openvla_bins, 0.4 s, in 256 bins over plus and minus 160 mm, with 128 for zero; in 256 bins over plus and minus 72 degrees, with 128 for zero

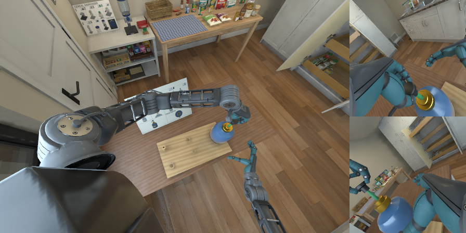R 364 181 673, -51 -61 61, 85 -47 23, 96, tips 16 -36 106, 21 130 107, 4 130 108, -12 131 105. L 321 23 625, 2 42 91, -100 -4 4, 29, tips 15 -25 124, 24 -69 125, 5 -68 125, -10 -43 56. Base. Camera 1667, 0 -44 -90

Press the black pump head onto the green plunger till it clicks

128 128 128 128 128 128 255 128 128 128 128 128 128 128 128 128 128 128 128 129 129 130 128 128 128 37 128 128 128 128 128 128 128 128 128 128 128 128 128 128 128
